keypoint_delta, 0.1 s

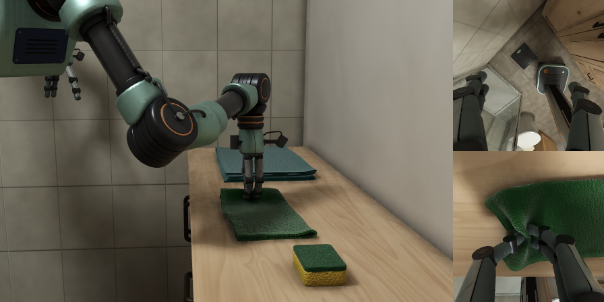R 54 316 1165, 1 100 -3, 17 -3 -99, 2, tips 0 -14 144, 12 5 146, -12 5 146. L -508 132 1659, 0 100 0, 76 0 -65, 126, tips 0 75 145, 12 -74 147, -12 -74 147. Camera 348, 0 19 98, 100 0 0

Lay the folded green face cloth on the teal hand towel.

R500475500500500495499500504t500525486i500480489m500479488 L500500500499500500499500500
